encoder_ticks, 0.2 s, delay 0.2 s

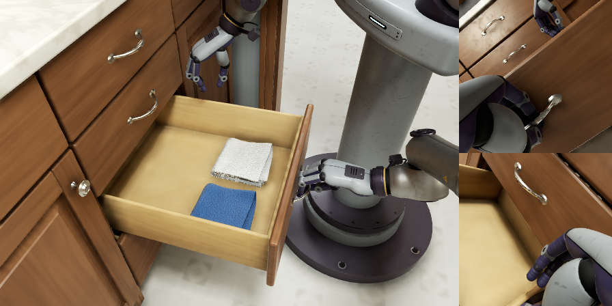R joints -7 76 121 25 -56 -21, 442 -140 551, 0 0 -100, 100 0 0, 30, tips 16 28 137, 25 74 138, 6 75 137, -14 76 134. L joints 68 101 120 -69 -67 -65, 266 174 419, 45 -28 -85, -73 44 -53, 0, tips 19 -60 131, 24 -73 137, 6 -68 137, -14 -78 134. Camera 559 676 1097, -13 -70 -70, -97 23 -4
1969,2912,3421,2327,1409,1811,30,16,28,137,25,74,138,6,75,137,-14,76,134,2822,3201,3414,1258,1283,1304,0,19,-60,131,24,-73,137,6,-68,137,-14,-78,134

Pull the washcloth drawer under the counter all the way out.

1969,2912,3421,2328,1409,1810,30,17,28,137,24,74,138,5,75,138,-14,75,134,2836,3196,3420,1250,1289,1301,0,19,-59,131,24,-75,137,5,-69,137,-14,-78,134
